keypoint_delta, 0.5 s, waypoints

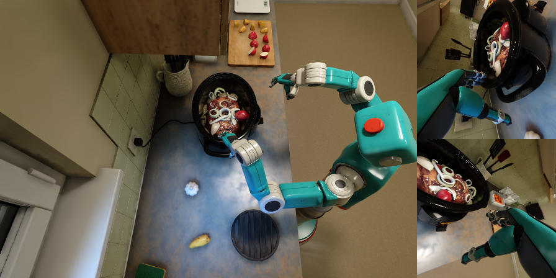R 240 677 529, 0 100 0, -66 0 75, 63, tips 10 -8 81, 14 69 82, 3 70 83, -8 70 80, -19 69 68. L 50 739 344, -28 96 2, 22 9 -97, 63, tips 10 8 81, 14 -69 82, 2 -69 83, -9 -70 80, -18 -67 68. Camera 958, -2 89 45, 100 2 0

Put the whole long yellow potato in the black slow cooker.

R501500500500500500500500500 L468587351486470444438484425t500500500i500500500m500500500r500500500l500498500
